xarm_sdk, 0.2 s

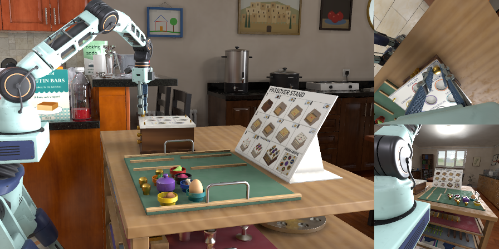R 467 401 151, 0 0 -100, 47 88 0, 24. Base. Camera 277 -1269 376, 22 96 -17, 97 -23 1
arm.set_servo_cartesian([466.9, 401.4, 150.8, 180.0, -0.2, 152.0])
arm.set_gripper_position(145)
base.move(0.0, 0.0, 0.0)

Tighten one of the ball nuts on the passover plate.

arm.set_servo_cartesian([467.6, 400.1, 151.0, 180.4, 0.0, 124.4])
arm.set_gripper_position(0)
base.move(0.1, -0.1, 0.0)
